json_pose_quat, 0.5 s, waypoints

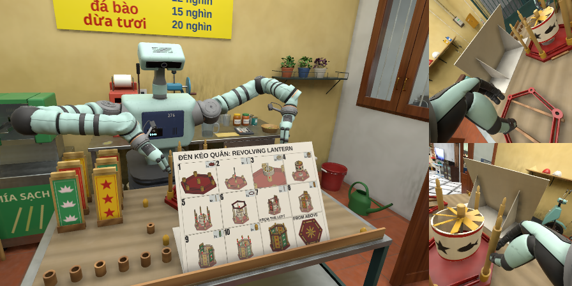R 418 -56 136, -5 50 -87, 98 17 4, 2, tips 13 29 104, 14 50 105, 5 37 57. L 420 411 186, 0 0 -100, -82 57 0, 40, tips 13 -13 104, 18 -66 105, 4 -66 105. Base. Camera 1193 -221 510, -87 37 -33, 39 92 3
{"right": {"position": [0.418, -0.056, 0.136], "rotation": [0.184, -0.617, -0.743, -0.183], "gripper": 0.002, "thumb": [0.013, 0.029, 0.104], "index": [0.014, 0.050, 0.105], "middle": [0.005, 0.037, 0.057]}, "left": {"position": [0.420, 0.411, 0.186], "rotation": [0.002, 0.462, -0.887, 0.001], "gripper": 0.040, "thumb": [0.013, -0.013, 0.104], "index": [0.018, -0.066, 0.105], "middle": [0.004, -0.066, 0.105]}, "base": [0.000, 0.000, 0.000]}

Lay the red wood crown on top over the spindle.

{"right": {"position": [0.417, -0.056, 0.135], "rotation": [0.185, -0.618, -0.741, -0.184], "gripper": 0.017, "thumb": [0.012, 0.018, 0.105], "index": [0.013, 0.060, 0.105], "middle": [0.005, 0.037, 0.060]}, "left": {"index": [0.018, -0.065, 0.105], "middle": [0.004, -0.067, 0.105]}}
